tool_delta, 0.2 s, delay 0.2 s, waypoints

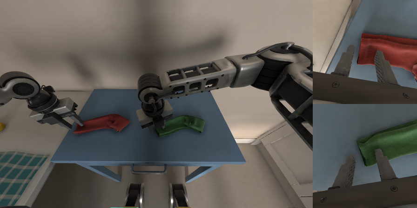R 3 382 217, 9 99 4, 93 -10 36, 38. L -337 382 232, 10 99 3, 95 -11 30, 38. Base. Head 0 48. Camera 556, 0 74 67, 100 0 0

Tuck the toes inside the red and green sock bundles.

R498500521500500501486 L498503521500500501486 E501500
